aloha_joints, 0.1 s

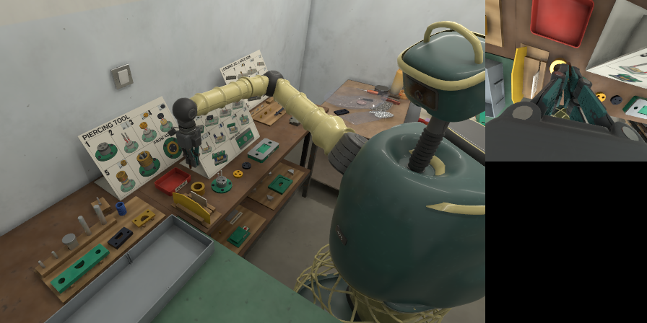R joints 117 78 72 115 99 95 85, 607 -465 151, -1 0 -100, -74 -67 0, 5. Torso joints 530. Base. Camera 605 436 866, -17 -76 -63, -98 22 0
[2.044, 1.354, 1.253, 2.005, 1.728, 1.666, 1.480, 0.04, 0.530, 0.000, 0.000, 0.000]

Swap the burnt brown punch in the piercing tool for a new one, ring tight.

[2.036, 1.314, 1.242, 1.934, 1.723, 1.647, 1.444, 0.00, 0.530, 0.000, 0.000, 0.000]
